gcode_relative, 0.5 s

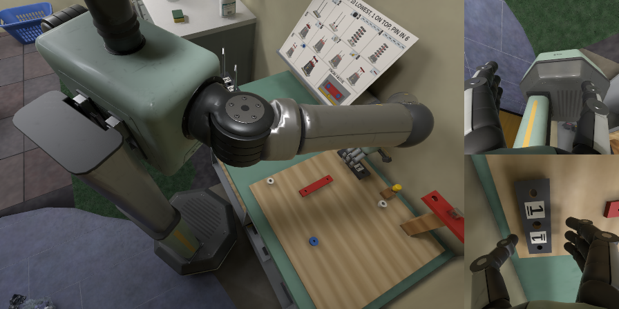R 554 -551 894, 0 0 -100, -86 51 0, 75, tips 0 -48 145, 23 45 147, 0 45 147, -23 45 147. L -23 362 471, -17 -12 -98, 96 -25 -13, 126, tips 0 76 145, 23 -74 147, 0 -74 147, -23 -74 147. Base. Camera -147 -371 1701, 43 28 -86, 57 -82 2

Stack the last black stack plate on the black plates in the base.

T1 G91 G1 X-0.5 Y-1.8 Z-13.5 A0.6 B0.5 C0.0 S75.5
